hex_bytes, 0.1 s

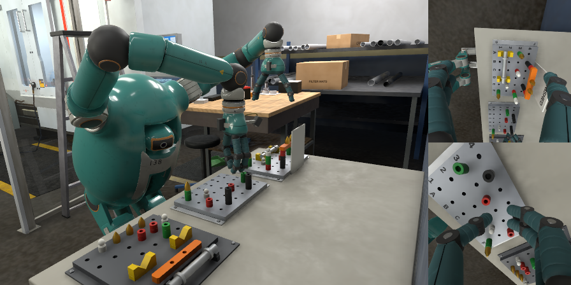R 41 291 788, -2 100 -3, 43 -1 -90, 21, tips 0 -19 146, 12 18 147, -12 18 147. L 217 164 1176, 0 100 0, 82 0 -58, 126, tips 0 75 145, 12 -74 147, -12 -74 147. Base. Camera 390, -1 27 96, 100 4 0

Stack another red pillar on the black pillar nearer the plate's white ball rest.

6FA84E803800800800D5E800800800800800800800800800800800800800800800000800800800800800800800800800800800800
